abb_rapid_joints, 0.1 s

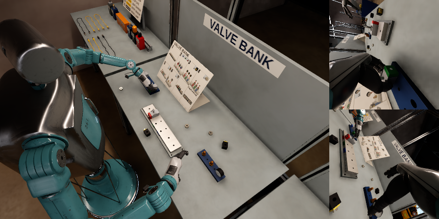R joints 5 39 1 111 76 -52 -56, 480 -260 173, 50 18 -84, 45 78 44, 96, tips 15 -12 123, 21 106 124, 4 106 125. L joints 17 60 -33 85 99 -32 -101, 486 389 38, 55 15 -82, -26 97 0, 28, tips 15 -25 124, 24 -68 125, 6 -68 125. Torso joints 410. Base. Camera 328 -525 977, 16 59 -79, 97 -26 0
T_ROB_R: MoveAbsJ [5.4,38.8,0.8,111.2,75.9,-51.7,-55.9], vmax, fine, tool0;
T_ROB_R: g_MoveTo 96.0;
T_ROB_R: Set_thumb [15.1,-12.0,123.1];
T_ROB_R: Set_index [21.2,105.7,124.2];
T_ROB_R: Set_middle [4.1,106.3,125.3];
T_ROB_L: MoveAbsJ [16.6,59.9,-32.8,85.1,98.9,-32.1,-100.6], vmax, fine, tool0;
T_ROB_L: g_MoveTo 27.9;
T_ROB_L: Set_thumb [15.3,-25.0,123.9];
T_ROB_L: Set_index [24.1,-67.8,125.3];
T_ROB_L: Set_middle [6.5,-68.1,124.5];
Set_torso [410.2];
Set_base [0.0,0.0,0.0];

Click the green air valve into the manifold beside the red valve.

T_ROB_R: Set_thumb [15.0,-12.0,123.1];
T_ROB_R: Set_index [21.2,105.6,124.3];
T_ROB_L: MoveAbsJ [16.8,61.9,-32.6,87.8,98.1,-32.3,-97.7], vmax, fine, tool0;
T_ROB_L: g_MoveTo 12.9;
T_ROB_L: Set_thumb [19.3,-62.1,108.6];
T_ROB_L: Set_index [21.2,-47.6,118.8];
T_ROB_L: Set_middle [5.6,-50.9,117.2];
Set_base [0.0,-0.1,0.0];
